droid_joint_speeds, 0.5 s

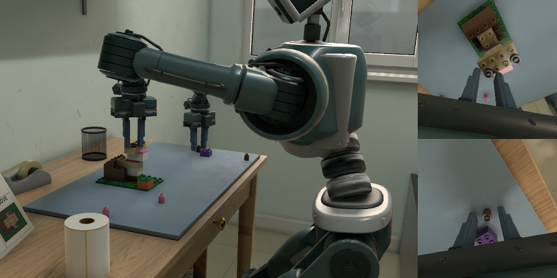R joints 87 69 -100 102 -94 78 -121, 434 -362 33, 0 0 -100, -42 -91 0, 36. L joints 103 22 -102 93 -78 82 -155, 462 54 134, 0 0 -100, -70 -71 0, 25. Torso joints 300. Base. Camera -134 1160 449, 32 -92 -23, -94 -34 4

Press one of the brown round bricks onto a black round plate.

[-0.01, -0.01, -0.01, 0.00, -0.01, -0.01, 0.00, 0.67, 0.09, 0.15, 0.00, 0.10, 0.06, 0.04, 0.01, 0.69, 0.005, 0.000, 0.000, 0.000]
